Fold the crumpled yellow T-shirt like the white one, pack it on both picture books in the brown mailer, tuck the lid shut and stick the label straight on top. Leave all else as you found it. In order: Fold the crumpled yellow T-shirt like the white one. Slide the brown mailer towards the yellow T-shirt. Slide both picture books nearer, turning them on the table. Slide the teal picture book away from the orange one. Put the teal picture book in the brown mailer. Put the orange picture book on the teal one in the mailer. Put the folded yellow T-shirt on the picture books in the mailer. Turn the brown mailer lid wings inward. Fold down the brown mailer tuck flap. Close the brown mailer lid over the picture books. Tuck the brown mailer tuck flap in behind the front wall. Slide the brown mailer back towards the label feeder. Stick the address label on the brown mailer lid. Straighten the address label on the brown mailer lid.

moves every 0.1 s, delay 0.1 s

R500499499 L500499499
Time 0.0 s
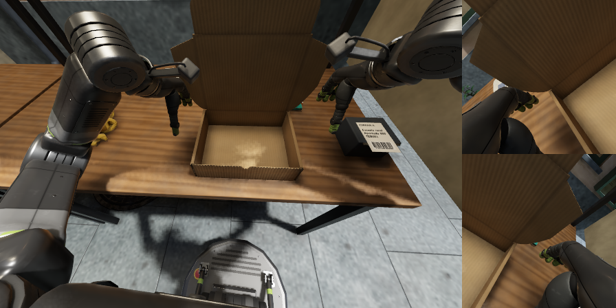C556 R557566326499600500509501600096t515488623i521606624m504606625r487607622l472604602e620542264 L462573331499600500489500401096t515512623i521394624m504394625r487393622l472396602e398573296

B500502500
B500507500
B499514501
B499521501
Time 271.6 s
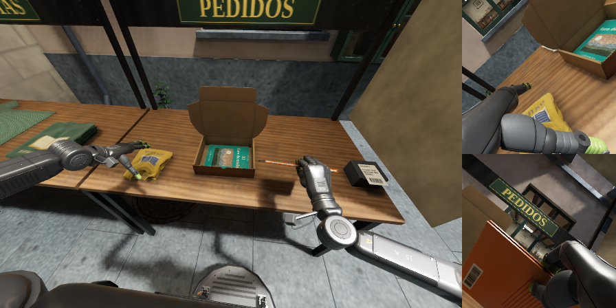C546 R556606336501553585492416553003t516540623i520559625m504557625r488555621l472555609e626592241 L400623353503599514472514405096t580510605i525364606m504357611r478356599l464381590e363556254

R470495522501496497500
R471496523501496497500
R473498527500497498500
R475497530500498499500
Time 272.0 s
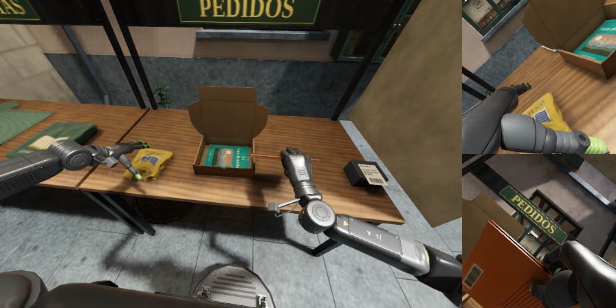C546 R545605345499553585486416553003t516540623i520559625m504557625r488555621l472555609e619598252 L400623353503599514472514405096t580510605i525364606m504357611r478356599l464381590e363556254

R477497533500498499500t498526488m500494497
R480497534501498498500e479504530
R480499534501498498500e479501529
R480499533500498499500
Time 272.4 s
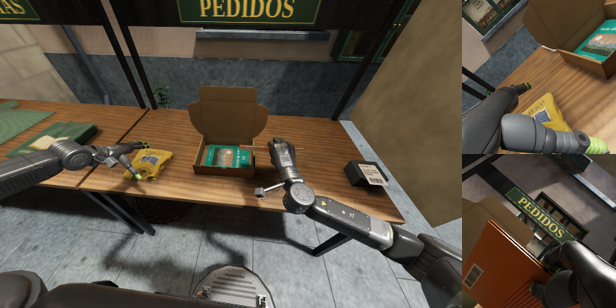C546 R536604358498553585483416552003t516540624i520559625m504557625r488555621l472555609e611602263 L400623353503599514472514405096t580510605i525364606m504357611r478356599l464381590e363556254

R478499532500498499500
R477498530500498499500
R474497526501498499500
R472497522501498499500t497526488
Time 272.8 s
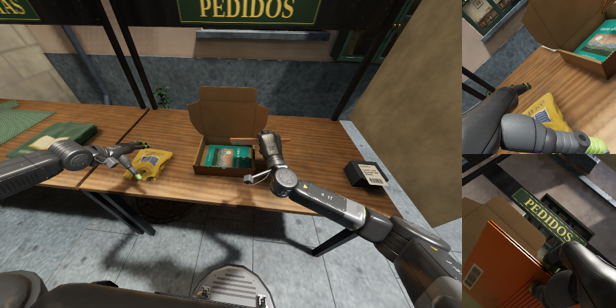C546 R527605370497554584480417553003t516540624i520559625m503557625r488555621l472555609e602603273 L400624353503599514472514405096t580510605i525364606m504357611r478356599l464381590e363556254

R469498520501499499500e471501523
R469499518e469500522
R468500516e467501520
R467501514e466502517
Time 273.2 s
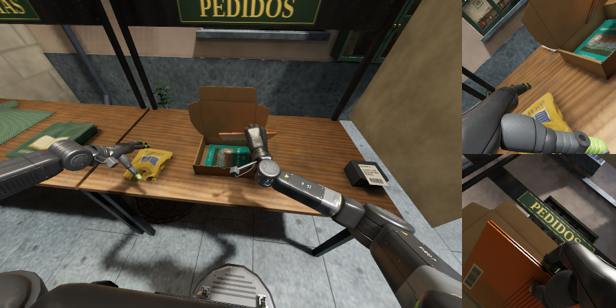C546 R515605378497554584479417552003t516540624i520559625m503557625r488555621l472555609e591603282 L400624353504599513472514405096t580510605i525364606m504357611r478356599l464381590e363556254

R465501513
R464501512
R466502510
R470502507
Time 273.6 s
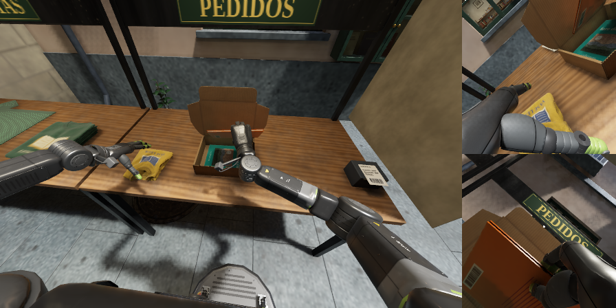C546 R502606384497554584479417552003t516540624i520559625m503557625r488555621l472555609e578604288 L400624353503599513472514405096t580510605i525364606m504357611r478356599l464381590e363556254

R477500504
R484499502e483497506
R492498500t496526488r500499500l501498499
hold
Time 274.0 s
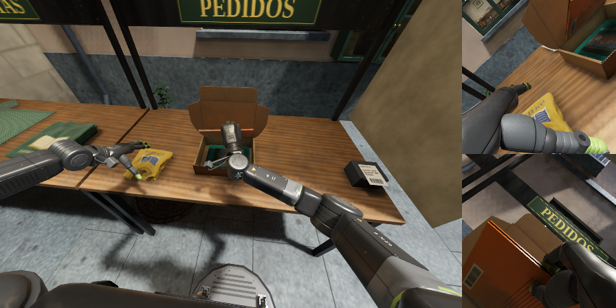C546 R493607386497554584479417552003t515540624i520559625m503557625r488555621l472555609e568604290 L400624353504599513472514405096t580510605i525364606m504357611r478356599l464381590e363556254

hold
hold
R500498499
Rt496525488r500498499
R501500499
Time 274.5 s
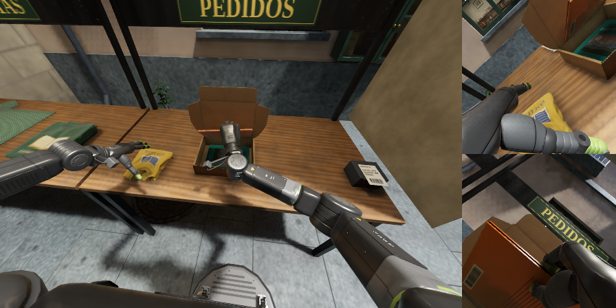C546 R493607386497554584479417552003t515540624i520559625m503557625r488556621l472555609e567604291 L400624353504599514472514405096t580510605i525364606m504357611r478356599l464381590e363556254

R502504500501501501500
R502509501
R502514503500502502500
R503517503500502502500
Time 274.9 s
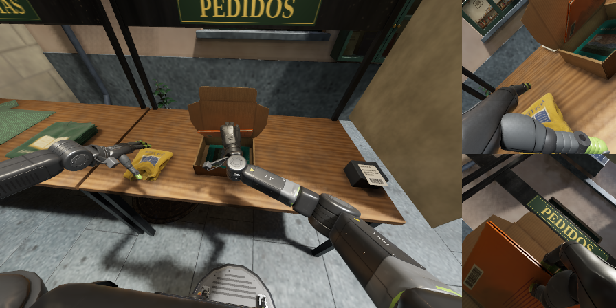C546 R493609386497554584480417552003t515540624i520559625m503557625r488556621l472555609e567605290 L400624353504599513472514405096t580510605i525364606m504357611r478356599l464381590e363556254

R504519503500503503500
R503519501501502503500
R501519500501502502500
R501522499502501501500
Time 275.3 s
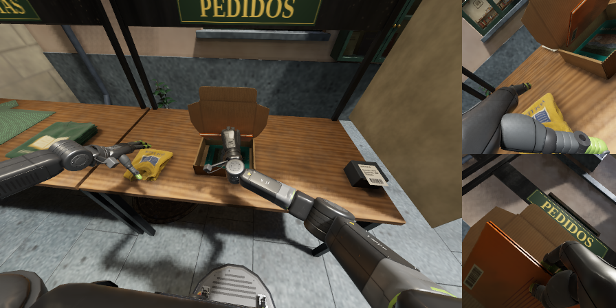C546 R494616388498554584484417553003t515540624i520559625m503557625r488556621l472555609e564607289 L400624353504599513472514405096t580510605i525364606m504357611r478356599l464381590e363556254

R501522499e492504498
R502520499502501501500e493503499
R501517500
R501514499500502502500
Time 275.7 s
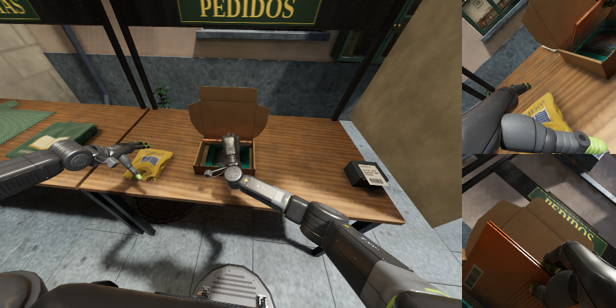C546 R494625388498553585486416552003t515540624i520559625m503557625r488556621l472555609e561609287 L400624353504599513472514405096t580510605i525364606m504357611r478356599l464381590e363556254

R501510498499504504500
R500507496498505506500
R499504495498506507500t496525489i500481492l500497499
R500505494498506507500
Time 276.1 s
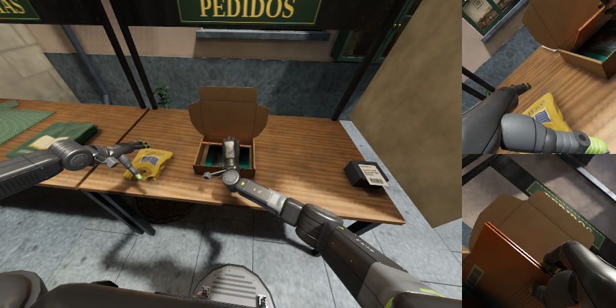C546 R494630388499554584492416553003t515539624i520558625m503557625r488556621l472555609e557611286 L400623353504599514472514405096t580510605i525364606m504357611r478356599l464381590e363556254

R500506492498505506500e492503498
R500508491499504505500t497527487i499485493m501496498l500498499e496501499
R500508490i499487494e498500500
R500509491501501501500e499501499
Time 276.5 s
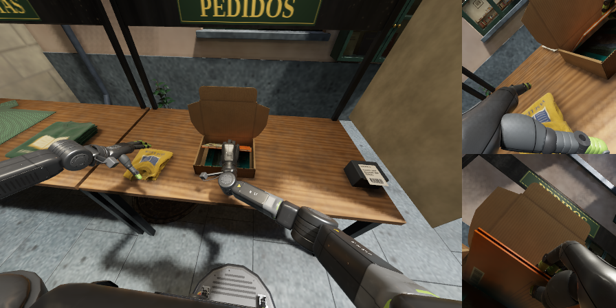C546 R493633386501556583502417556003t513537624i521556625m504556624r488556621l471555609e555612285 L400623353504599513472514405096t580510605i525364606m504357611r478356599l464381590e363556254

R500508492502500500500t499529487l501498499e499502498
R501506494e498502498
hold
hold
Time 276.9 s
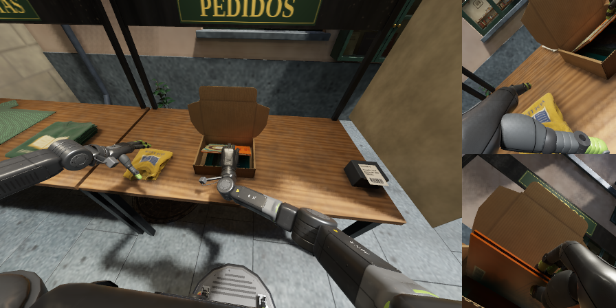C546 R493636383501555584503416555003t513537624i522556624m504556624r488556621l471555609e555613284 L400623353504599513472514405096t580510605i525364606m504357611r478356599l464381590e363556254

hold
Rt500529487r500498499l501497499
hold
hold
R501498499
R501497498t501529487
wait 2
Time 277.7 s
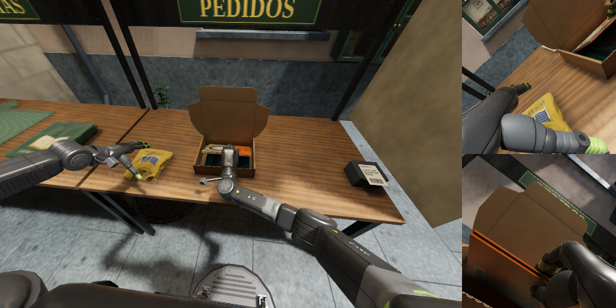C546 R493637383501555584503416555003t513537624i522555624m504556624r488556621l471555609e555613284 L400624353504599514472514405096t580510605i525364606m504357611r478356599l464381590e363556254

hold
R500497497498500500500t501523491i499491497m500498499r500499500
R499495495497501500500t500508498i500497499m500499500l500499500
R499493493495502500500t500499500i500501500m500501500r500501500l500501500
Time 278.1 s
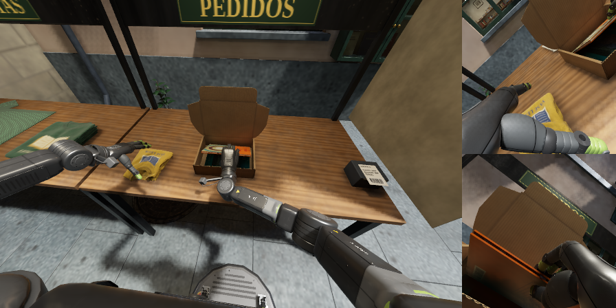C546 R493636382501556583502417556004t513537625i522556625m504557624r487556621l471555609e555613284 L400624353504599513472514405096t580510605i525364606m504357611r478356599l464381590e363556254

R499492491495502499500t500499500i500501500m500501500r500501500l500502500
R498492492494502499500t500499500i500502500m500502500r500503500
R498493493493502499500t500499499i500503500m500503500r500503500l500503500
R498495495493502500500t500495499i500506500m500506500r500506500l500507500
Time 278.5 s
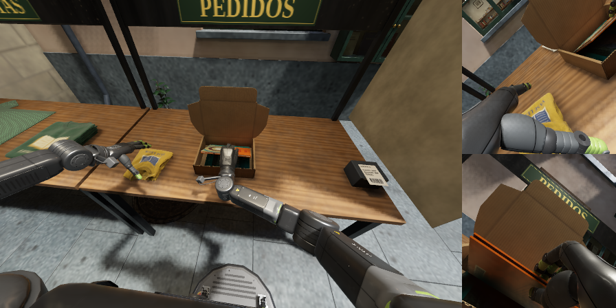C546 R492634380504562579503421562009t513533625i522557625m504558625r487558621l472556609e556613284 L400623353504599514472514405096t580510605i525364606m504357611r478356599l464381590e363556254

R499496497493501500500t501489499i500512501m500512501r500509500l500512501
R500498499493501500500t502483499i500517501m500513501r500515500l500516501
R501498500493500500500t503479498i499519501m500514501r500518501l500519501
R501500500492500500500t503478497i499518500m500515500l500516500
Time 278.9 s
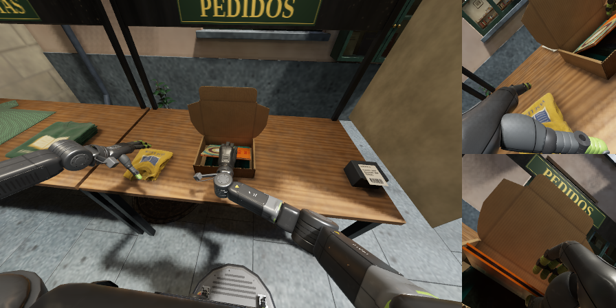C546 R492634379505569572504427569038t514518624i522572626m504571625r487570621l472571610e555613284 L400624353504599514472514405096t580510605i525364606m504357611r478356599l464381590e363556254

R501500500493500501500t502483497i499510500m500512500r500512500l501510500
R501502500493500501500t502490498l501505499
R501502500493500501500t502498500l501504499
R501504500492500500500t501503501
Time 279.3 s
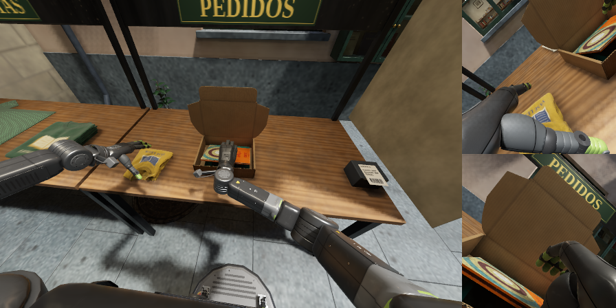C546 R492635379505575566504434575073t517497621i521585626m504584625r487585622l473584609e555613284 L400624353504599514472514405096t580510605i525364606m504357611r478356599l464381590e363556254

R501505499492500501500t499506501
R501506499493500501500t498509501e499495505
R501505500495500501500t498510500e501493507
R502504501496500500500t498508500e501492508
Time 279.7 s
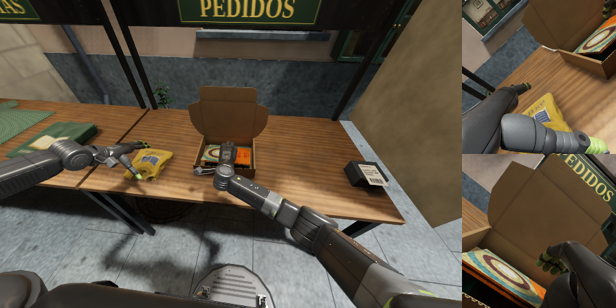C546 R492638378504581558505442581067t517503623i521585626m504584625r487585621l473587609e555612285 L400624353504599514472514405096t580510605i525364606m504357611r478356599l464381590e363556254

R502503500497500500500t498505500e501493506
R502501500498500500500e500495504
Rt499503501
R501499499
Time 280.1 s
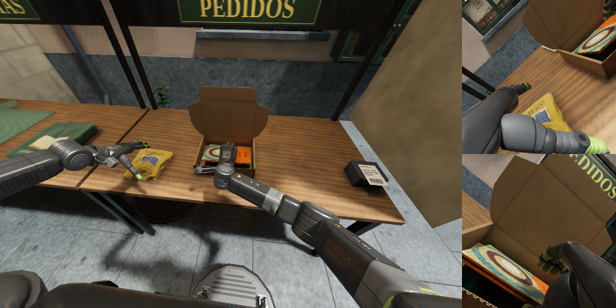C546 R492639379504583555505444583061t515508623i521585626m504584625r487585621l473587609e555609288 L400624353504599514472514405096t580510605i525364606m504357611r478356599l464381590e363556254

Rt499504501
hold
R501499499499500500500t500503500
R501500500498500500500
R500501501496500501500
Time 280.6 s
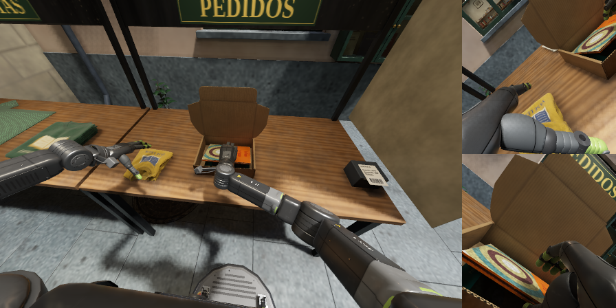C546 R492639379504584555505445584059t514510624i521585626m504584625r487585621l473587609e555609288 L400624353504599514472514405096t580510605i525364606m504357611r478356599l464381590e363556254

R500503502494500501500e497493506
R499504502492500501500e497490509
R499504501492500501500t501501500e497489510
R499503501492500501500e497490509
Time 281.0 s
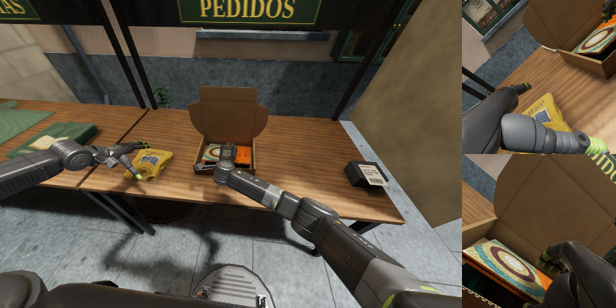C546 R492641379503588548505452588059t514510624i521585626m504584625r487585621l473587609e555607289 L400624353504599514472514405096t580510605i525364606m504357611r478356599l464381590e363556254

R500503500492500501500e497489508
R500503501492500500500e497489508
R501504501492500500500t501501501e496489508
R501504501492500501500e496489508
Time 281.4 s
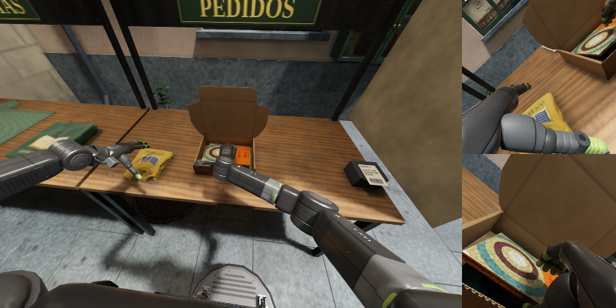C546 R491643380503592538506461592060t515509624i521585626m504584625r487585621l473587609e554603292 L400623353504599514472514405096t580510605i525364606m504357611r478356599l464381590e363556254

R500504500492500501500e496489507
R500504500492500501500e495489507
R500505499492500501500e495490507
R501504500492500501500t500499500e495490507
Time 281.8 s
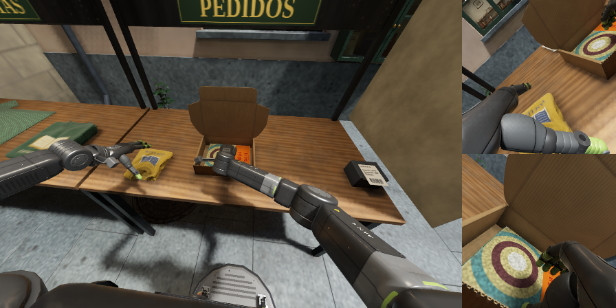C546 R491646380502596528506471596059t515510625i521585626m504584625r487585621l473587609e553600295 L400624353504599514472514405096t580510605i525364606m504357611r478356599l464381590e363556254

R500504499492500501500e494490506
R501504499492500501500e494490506
R500503499493500501500e494490506
R500502499494500500500e495491505
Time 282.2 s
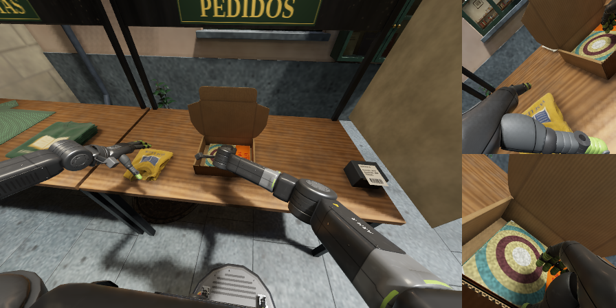C546 R491648379501598518506482598060t515509625i521585626m504584625r487585621l473587609e552596297 L400624353504599514472514405096t580510605i525364606m504357611r478356599l464381590e363556254

R500501499496500500500e496492505
Re497494503
hold
hold
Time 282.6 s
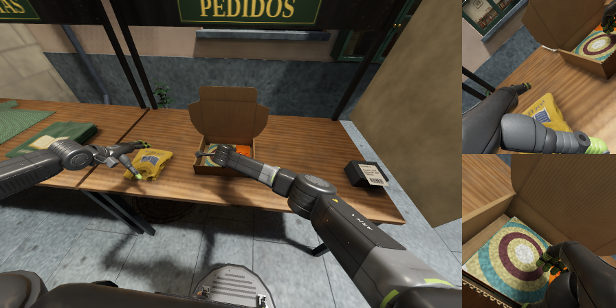C546 R491649379501599514506486599060t515509625i521585626m504584625r487585621l473587609e551593299 L400623353504599514472514405096t580510605i525364606m504357611r478356599l464381590e363556254

hold
hold
R501488500e502491505 L503500499499500501500
R501475500e506481510 L504501499497499501500
R502461501e510468515 L506502500494499501500
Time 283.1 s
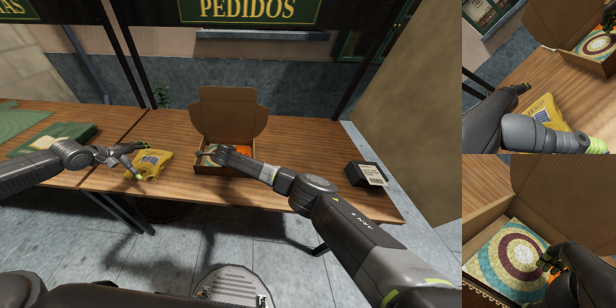C546 R491647379501599514506486599060t515509625i521585626m504584625r487585621l473587609e551592299 L401624353503599513472513405096t580510605i525364606m504357611r478356599l464381590e363556254

R504455500499500501500e513469513 L507502500492499502500
R508459498500500506500e522479508 L508502500492499502500
R513467495501500513500 L507502500493499502500
R520473491502501517500 L507502501494499502500
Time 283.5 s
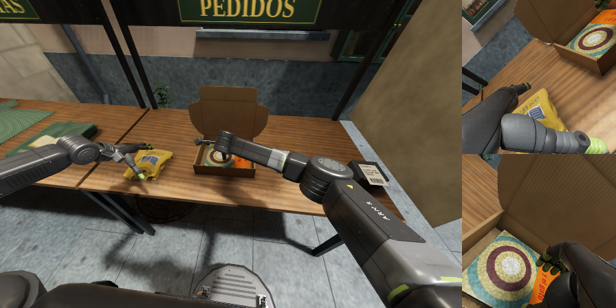C546 R492632379496599514507486599060t515509625i521585626m504584625r487585621l473587609e557582304 L403625352501600503473503404096t580510605i525364606m504357611r478356599l464381590e364558258

R526475487502501519500 L507502501494499502500
R532478483502501519500 L507502501494499502500
R536481480502500519500 L505502500494499502500
R539483477502500519500 L506502500494499502500
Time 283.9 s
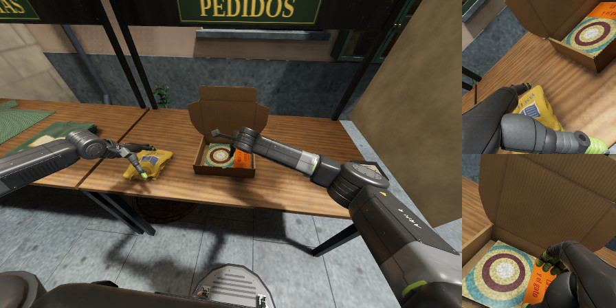C546 R501623374473595517512486598060t515509625i521585626m504584625r487585621l473587609e575583300 L404626353499600495475495403096t580510605i525364606m504357611r478356599l464381590e365560262

R541485476502500519500 L506501500494499502500
R543487474502501519500 L506502501494499501500
R544490474502501519500 L505502501494499501500
R543491474502501518500 L505502500494499502500
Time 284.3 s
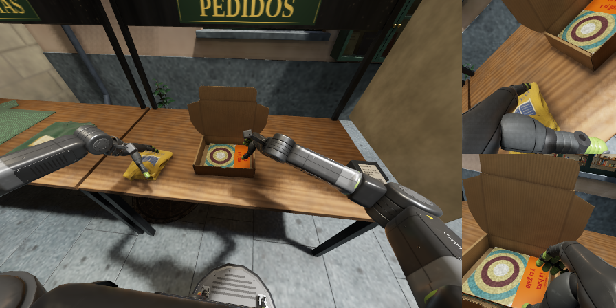C546 R515617366451585520516486598060t515509625i521585626m504584625r487585621l473587609e597588288 L406628353497599487476486404096t580510605i525364606m504357611r478356599l464381590e367561267

R542492475502500518500 L505502500494499502500
R541493475502500518500 L506502500494499502500
R541494475502500519500 L506502500494499502500
R540494474502500519500 L506502501495499502500
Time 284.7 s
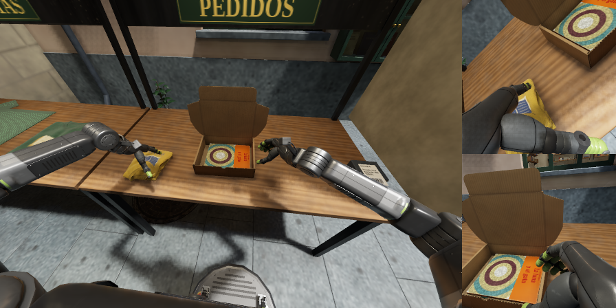C546 R530614357433571523520488597060t515509625i521585626m504584625r487585621l473587609e613590271 L408629353495598479478478405096t580510605i525364606m504357611r478356599l464381590e368563271

R540495473502501519500e531485451 L506502501495499501500
R541495472502501518500e529480452 L505503501495499501500
R543496471502500518500 L505503500494499501500
R545497470502500518500 L505503500494499502500
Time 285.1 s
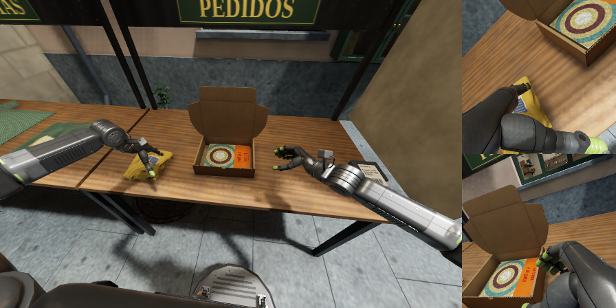C546 R544612347418552525523490597060t515509625i521585626m504584625r487585621l473587609e625586252 L409630354494596472479471406096t580510605i525364606m504357611r478356599l464381590e370564276

R545497469502500518500 L505501501494499502500
R545498468502501518500 L504502501495499502500
R546499467502501519500 L504502500495499501500
R546499466502501519500 L505503500495499501500
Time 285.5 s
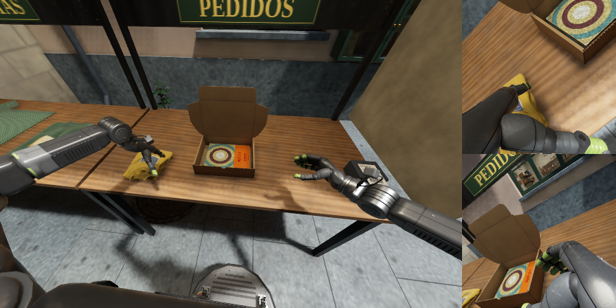C546 R561610336409531527526493596060t515509625i521585626m504584625r487585621l473587609e633574237 L411631354492593465481464409096t580510605i525364606m504357611r478356599l464381590e373565280

R544498467502500518500 L505502500494499501500
R541499469502500516500 L504503501495499502500
R535500474502500514500 L503502501496500502500
R528500479502500511500 L502502501497500501500
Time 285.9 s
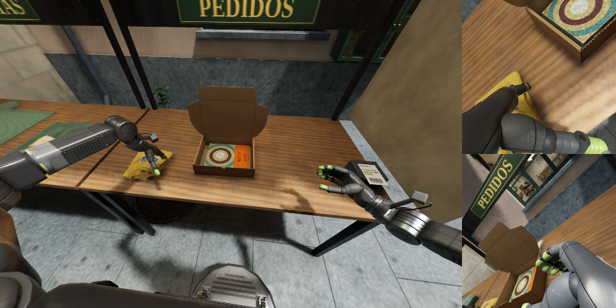C546 R577609324405509528528497596060t515509625i521585626m504584625r487585621l473587609e635564227 L412632354491590458483457411096t580510605i525364606m504357611r478356599l464381590e375566284

R520500485501499508500 L502501501498500500500
R511500491501499505500
hold
hold
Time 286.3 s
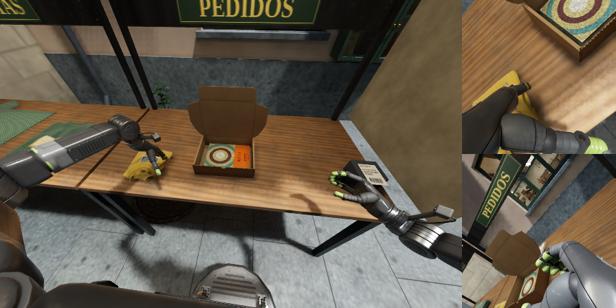C546 R584609319404500528528498596060t515509625i521585626m504584625r487585621l473587609e636562224 L413633354491589456483455412096t580510605i525364606m504357611r478356599l464381590e376567286

hold
hold
L499499499
R498499501 L498499499
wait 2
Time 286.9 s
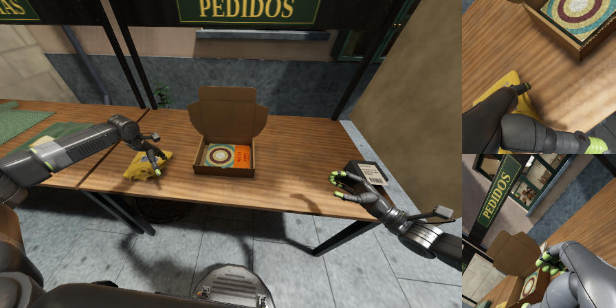C546 R584609319404499528528498596060t515509625i521585626m504584625r487585621l473587609e636562224 L413633354491589456483455412096t580510605i525364606m504357611r478356599l464381590e376567286

hold
Li500499499
Lt494501504i499503503m500502502
Lt476503512i498513510m500511507r502504504l501501501
Lt457504516i497523515m500524511r505513512l503505504
Lt450502514i497525514m500527511r508525518l504506506
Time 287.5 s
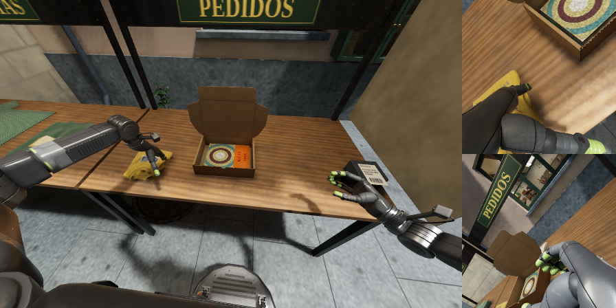C546 R584609319404499528528498596060t515509625i521585626m504584625r487585621l473587609e636562224 L412633354491589456483455412096t573511609i524368609m504360614r478357600l465381591e376567285

Lt457499507i498517508m500525507r507529516l505509508
Lr505522509l505511508
Li500499500
Lr501505501l502505503
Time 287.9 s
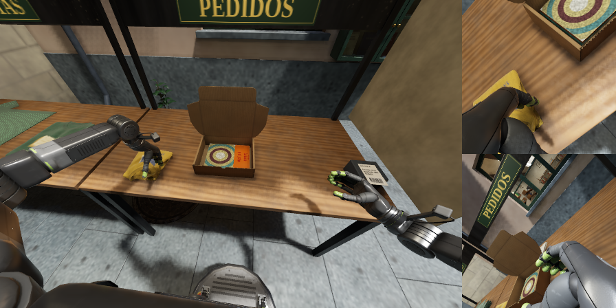C546 R584609319404499528528498596060t515509625i521585626m504584625r487585621l473587609e636562224 L412633354491589456483455412096t518513623i521398625m504391625r487389621l470391599e376567285

Ll501502501 B501501500
Lr500501500l500502501 B506504500
Ll500501501 B517509500
L499501501499500500500l500501501 B529516500
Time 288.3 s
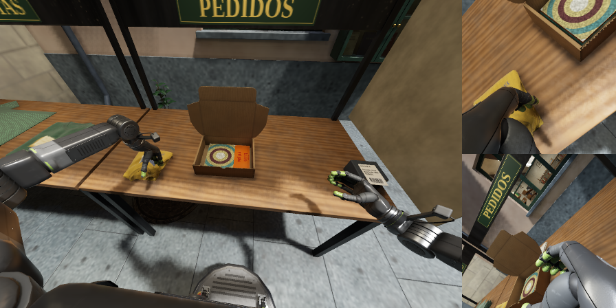C546 R583609319404499528528498596060t515509625i521585626m504584625r487585621l473587609e635562225 L412633354491589456483455412096t515512623i521395625m504393625r488393622l472396602e376567286

B540523500
Ll500499499 B549528500
L497502504 B555531500
B556532500
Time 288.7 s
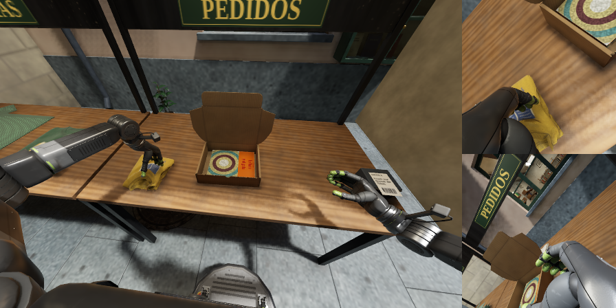C546 R583609320404499528528498596060t515509625i521585626m504584625r487585621l473587609e635563226 L412633355491589455484455412096t515512623i521395625m504393625r488393621l472397603e376567287

L500498499 B555531500
B551529500
B544525500
B535520500
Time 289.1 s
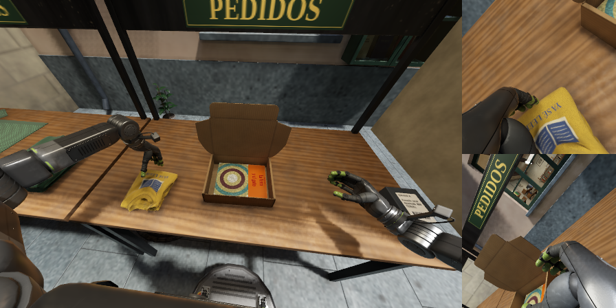C546 R584609319404500528528499596060t515509625i521585626m504584625r487585621l473587609e636562223 L413633353491589455483454413096t515512623i521395625m504393625r488393621l473399604e377567285

B522512501
B510506501
hold
hold
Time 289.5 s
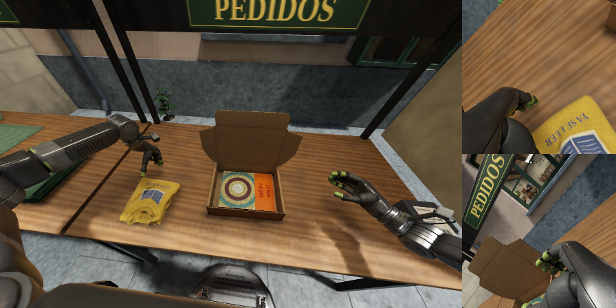C547 R584609318404500528528499596060t515509625i521585626m504584625r487585621l473587609e637562222 L413633352491589455483454413096t515512623i521395625m504393625r488393621l473399604e377566283

hold
hold
hold
hold
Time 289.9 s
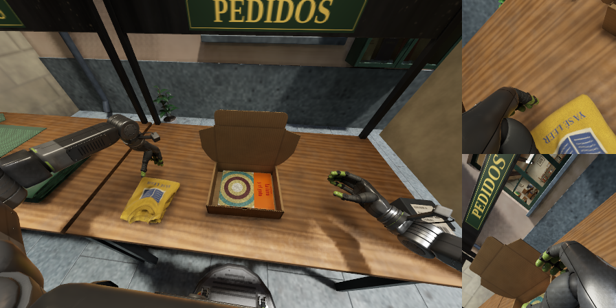C546 R583609319404499528528498596060t515509625i521585626m504584625r487585621l473587609e635562225 L412633354491589455483455412096t515512623i521395625m504393625r488393621l473399604e376567286

hold
hold
hold
hold
